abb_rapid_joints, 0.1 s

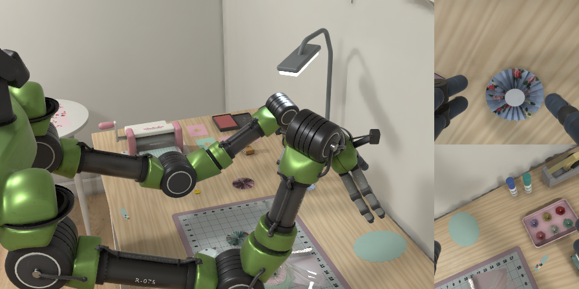R joints 12 67 95 46 -110 125, 725 -267 321, 57 -5 -82, -32 -93 -17, 126, tips 0 -75 146, 12 74 147, -12 74 147. L joints 2 60 60 -15 -83 -160, 804 280 47, -1 0 -100, 90 44 -1, 75, tips 0 47 146, 12 -46 147, -12 -46 147. Torso joints 307. Camera 156 -1222 993, 23 86 -46, 96 -28 -3
T_ROB_R: MoveAbsJ [11.6,67.3,95.2,46.2,-109.7,125.4], vmax, fine, tool0;
T_ROB_R: g_MoveTo 126.1;
T_ROB_R: Set_thumb [0.0,-74.9,145.6];
T_ROB_R: Set_index [11.5,73.7,146.7];
T_ROB_R: Set_middle [-11.5,73.6,146.7];
T_ROB_L: MoveAbsJ [2.5,60.2,59.9,-14.9,-83.2,-159.9], vmax, fine, tool0;
T_ROB_L: g_MoveTo 75.2;
T_ROB_L: Set_thumb [0.0,46.7,145.5];
T_ROB_L: Set_index [11.5,-45.7,147.0];
T_ROB_L: Set_middle [-11.5,-45.6,147.0];
Set_torso [307.0];

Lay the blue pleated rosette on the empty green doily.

T_ROB_R: Set_thumb [0.0,-74.8,145.6];
T_ROB_R: Set_index [11.5,73.6,146.8];
T_ROB_L: MoveAbsJ [1.9,61.1,55.3,-14.6,-78.6,-158.9], vmax, fine, tool0;
T_ROB_L: g_MoveTo 75.5;
T_ROB_L: Set_thumb [0.0,46.9,145.5];
T_ROB_L: Set_index [11.5,-45.9,147.0];
T_ROB_L: Set_middle [-11.5,-45.9,147.0];
